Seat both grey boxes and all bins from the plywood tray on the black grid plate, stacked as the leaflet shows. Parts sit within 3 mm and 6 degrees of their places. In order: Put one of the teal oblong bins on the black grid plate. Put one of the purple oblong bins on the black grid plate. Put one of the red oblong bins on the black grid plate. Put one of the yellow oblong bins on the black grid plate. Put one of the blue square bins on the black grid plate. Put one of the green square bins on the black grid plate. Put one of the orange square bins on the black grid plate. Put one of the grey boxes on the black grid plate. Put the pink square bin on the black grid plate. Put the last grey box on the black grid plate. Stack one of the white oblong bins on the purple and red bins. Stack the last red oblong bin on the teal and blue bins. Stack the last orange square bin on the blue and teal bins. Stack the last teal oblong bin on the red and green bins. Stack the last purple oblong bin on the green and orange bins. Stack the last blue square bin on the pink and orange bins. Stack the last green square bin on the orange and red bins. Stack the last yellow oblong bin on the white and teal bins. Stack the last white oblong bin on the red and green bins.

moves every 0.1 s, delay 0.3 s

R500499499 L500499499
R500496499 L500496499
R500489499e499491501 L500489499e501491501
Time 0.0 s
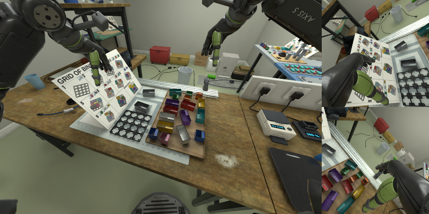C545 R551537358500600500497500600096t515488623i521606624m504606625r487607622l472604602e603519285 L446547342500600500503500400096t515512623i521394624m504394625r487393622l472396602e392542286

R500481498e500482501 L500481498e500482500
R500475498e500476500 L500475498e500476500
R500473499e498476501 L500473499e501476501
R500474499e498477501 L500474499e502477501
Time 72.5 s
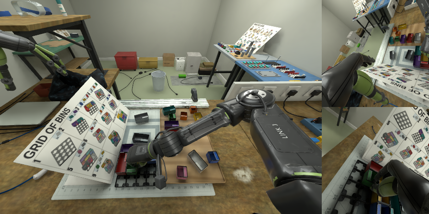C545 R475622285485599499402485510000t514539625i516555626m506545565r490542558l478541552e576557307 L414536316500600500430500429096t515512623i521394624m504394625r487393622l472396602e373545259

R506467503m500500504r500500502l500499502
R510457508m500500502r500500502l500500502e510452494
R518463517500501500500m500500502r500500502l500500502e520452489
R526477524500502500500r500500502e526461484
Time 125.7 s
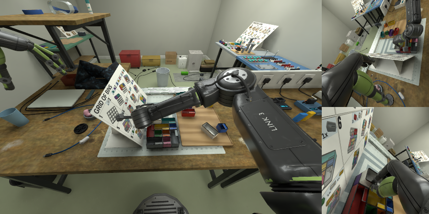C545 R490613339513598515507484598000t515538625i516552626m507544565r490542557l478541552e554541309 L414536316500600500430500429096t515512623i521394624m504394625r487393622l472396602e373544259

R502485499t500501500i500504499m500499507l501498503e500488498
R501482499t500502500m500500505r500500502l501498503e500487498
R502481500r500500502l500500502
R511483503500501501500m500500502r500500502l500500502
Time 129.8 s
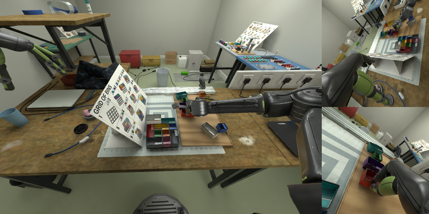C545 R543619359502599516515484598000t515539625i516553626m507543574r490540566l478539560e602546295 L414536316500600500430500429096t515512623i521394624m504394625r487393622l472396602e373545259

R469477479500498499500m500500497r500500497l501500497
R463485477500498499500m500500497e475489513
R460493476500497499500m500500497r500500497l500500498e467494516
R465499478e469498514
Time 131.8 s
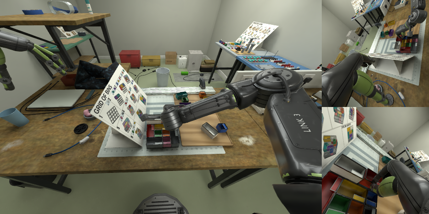C545 R511612340507598520506479598000t515540624i516553626m507544564r490542557l478542552e578540306 L414536316500600500430500429096t515512623i521394624m504394625r487393622l472396602e373545259

R501503498
hold
hold
R502502499
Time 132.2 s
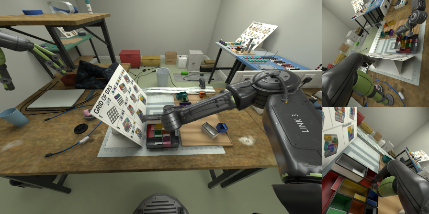C545 R511613340506598520506479598000t515541624i516553626m507544564r490542557l478542552e578541306 L414536316500600500430500429096t515512623i521394624m504394625r487393622l472396602e373545259

hold
R502499499
R502497500
hold
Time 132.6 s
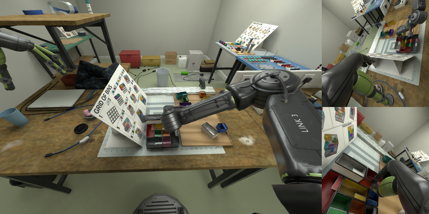C545 R511613340506598520506479598000t515541624i516553626m507544564r490542557l478542552e578541306 L414536316500600500430500429096t515512623i521394624m504394625r487393622l472396602e373545259

R501498500
R501499499
R501500499
R501503499
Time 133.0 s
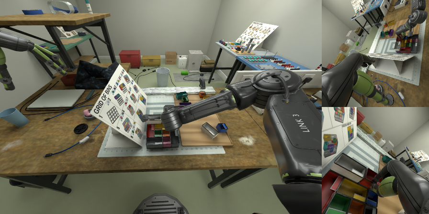C545 R511612340507598520506480598000t515541624i516553626m507544564r490542557l478542552e578541306 L414536316500600500430500429096t515512623i521394624m504394625r487393622l472396602e373545259

R500504499
hold
hold
hold
R502500499t501503499i501496499
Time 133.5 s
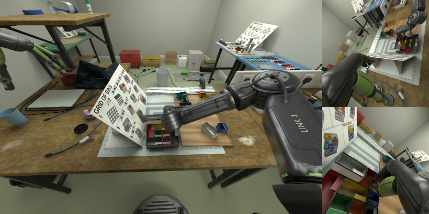C545 R511613340506598520506479598000t515541624i516553626m507544564r490542557l478542552e578541306 L414536316500600500430500429096t515512623i521394624m504394625r487393622l472396602e373545259

R502499500t500499500i500499500e499496500
R501498499t500498500i500502500
R501498499t500496500i499504500
R501498499t500494500i499507499m500499502r500500502l500499502
R501496498m500500502l500498503
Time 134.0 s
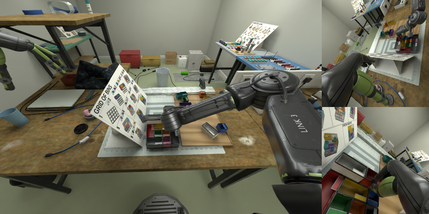C545 R511613340506598520506480598000t515540624i516553626m507544564r490542557l478542552e578541306 L414536316500600500430500429096t515512623i521394624m504394625r487393622l472396602e373545259

R501490498t500497500m500499507r500498506l500499502
R501483498i500501500r500499505l501498503
R501475498m499501504r500500504l501498503
R501472499m499500502r500500502
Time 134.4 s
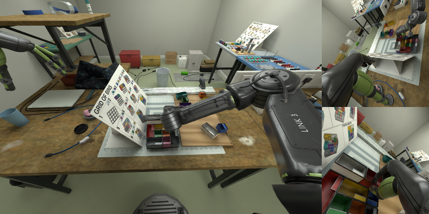C545 R511613340507598520506480598002t515534624i516559625m507544566r490542559l478541554e577540306 L414536316500600500430500429096t515512623i521394624m504394625r487393622l472396602e373545259

R502481499m500500502r500500502l500500502
Rm500500502
Rm500500502
Rr500500501l501500501
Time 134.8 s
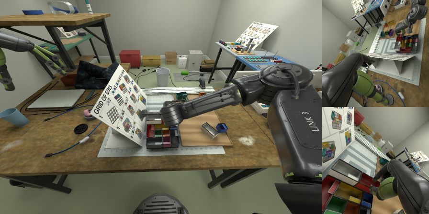C545 R511604340506598520506479598003t515534624i516560625m506544571r490541564l479538557e579536305 L414536316500600500430500429096t515512623i521394624m504394625r487393622l472396602e373545259

hold
B506497500
Rl500501501 B518493500
B530488499
B539484498
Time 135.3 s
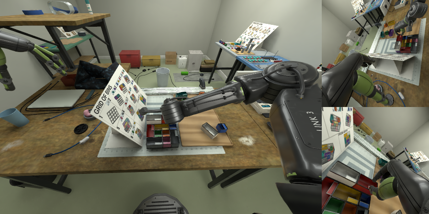C545 R511602340507598520506480598003t515534624i516560625m506543574r490541566l479538559e580535304 L414536316500600500430500429096t515512623i521394624m504394625r487393622l472396602e373545259

B545481498
B548480498
B547480498
B542483499
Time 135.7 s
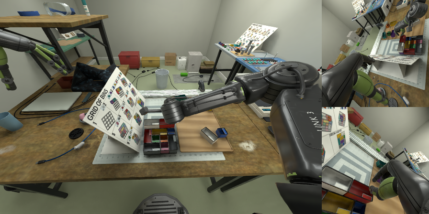C545 R512602341507598520506479598003t515534624i516560625m506543574r490541566l479539560e581535306 L415536317500600500430500429096t515512623i521394624m504394625r487393622l472396602e374545261

B534486499
B523491499
B511495499
hold
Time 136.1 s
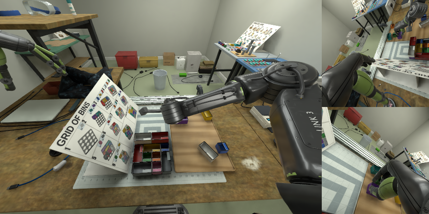C545 R511603339506598520506480598003t515534624i516560625m506543574r490541566l479539560e579535303 L414536316500600499430500429096t515512623i521394624m504394625r487393622l472396602e372545257

hold
hold
hold
hold
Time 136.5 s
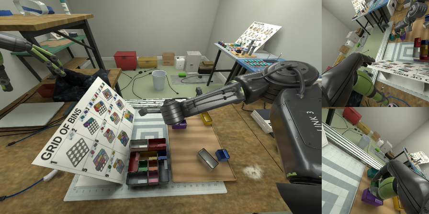C545 R511602338506598520506480598003t515534624i516560625m506543574r490541566l479539560e579534303 L414536315500600500430500429096t515512623i521394624m504394625r487393622l472396602e372545256

R502500502
hold
hold
hold
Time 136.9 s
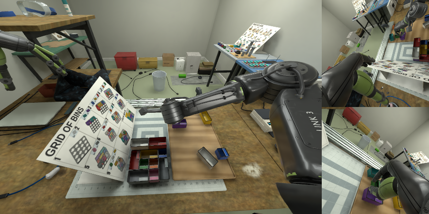C545 R511602340507598520506480598003t515534624i516560625m506543574r490541566l479539560e580535305 L414536316500600500430500429096t515512623i521394624m504394625r487393622l472396602e373545259

R509499504499506500500
R520500511498514501500
R530502516498522502500
R536503520497527502500
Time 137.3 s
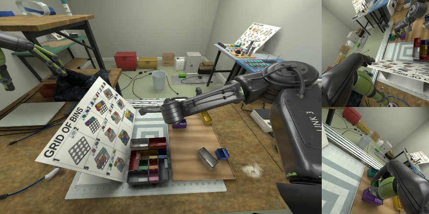C545 R511602340507598520506480598003t515534624i516560625m506543574r490541566l479539560e580535305 L414536316500600500430500429096t515512623i521394624m504394625r487393622l472396602e373545259

R540504522497530502500e503506500
R541505522497531502500e503505500
R540505522498531503500e501508501
R539506522498530503500e502511501
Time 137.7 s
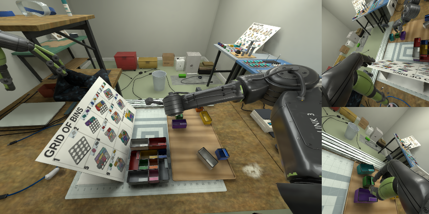C545 R522603346509599514535484592003t515534624i516560625m506543574r490541566l479539560e582537304 L414536316500600500430500429096t515512623i521394624m504394625r487393622l472396602e373545259

R540508521498530503500e501510501
R542508520499530503500
R542508519499530504500
R542507518500530504500
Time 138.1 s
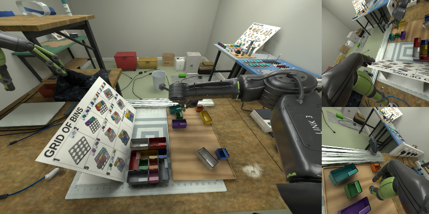C545 R539606356509599505573489568003t515534624i516560625m506543574r490541566l479539560e584540304 L414536316500600500430500429096t515512623i521394624m504394625r487393622l472396602e373545259

R540506520500530504500
R537506522501529503500
R531505518501524503500 L501499499
R523503511501517502500
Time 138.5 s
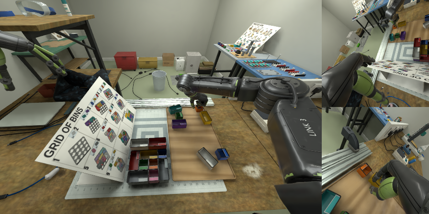C545 R557610364505600500596495529003t515534624i516560625m506543574r490541566l479539560e584545304 L414536316500600500430500429096t515512623i521394624m504394625r487393622l472396602e373545258

R513500505501509501500
R505500500
hold
hold
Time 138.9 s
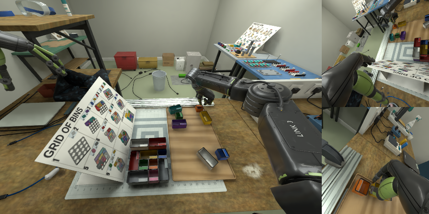C545 R570612371500600499600500493003t515534624i516560625m506543574r490541566l479539560e580550306 L414536316500600500430500429096t515512623i521394624m504394625r487393622l472396602e373545258

R503506503500501500500
R505512506
R503515504500501500500
R501514500
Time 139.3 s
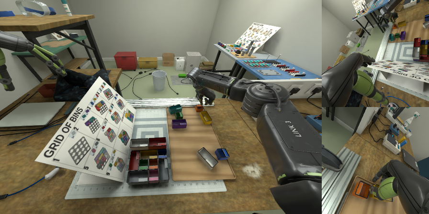C545 R571613372500600500600500491003t515534624i516560625m506543574r490541566l479539560e579551306 L414536316500600500430500429096t515512623i521394624m504394625r487393622l472396602e373545258

R501512498e495503501
R501510498e495503501
R500505498
hold
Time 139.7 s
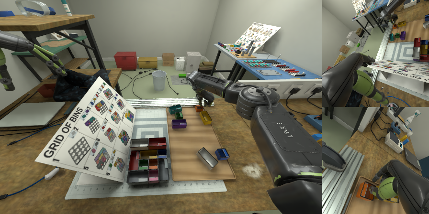C545 R572619374500600499599500489003t515534624i516560625m506543574r490541566l479539560e576555307 L414536316500600500430500429096t515512623i521394624m504394625r487393622l472396602e373545258

hold
R501499499
Rt500504500i500496500
hold
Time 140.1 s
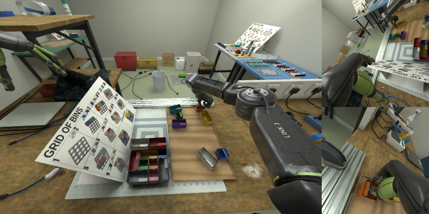C545 R572622374500600500599500489003t515534624i516560625m506543574r490541566l479539560e575555307 L414536316500600500430500429096t515512623i521394624m504394625r487393622l472396602e373545258

hold
Rt500503500i501496500
Rt500503500i501496500
Rt500503500
R501498499t500503500i500496500
